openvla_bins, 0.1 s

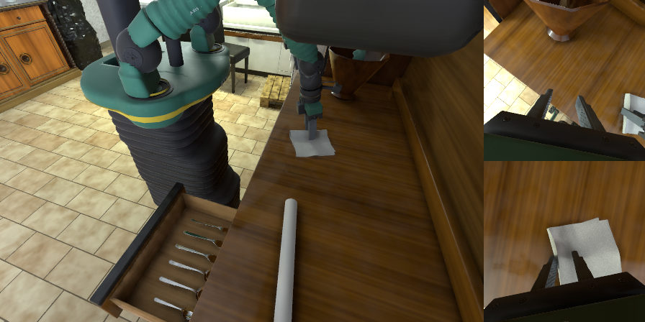R 254 -105 843, 19 70 69, 7 69 -72, 34. L 241 -381 935, 32 67 67, 8 69 -72, 50. Camera 751, 2 -72 -69

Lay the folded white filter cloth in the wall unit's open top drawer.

128 128 129 128 128 128 58 128 128 128 128 128 128 117
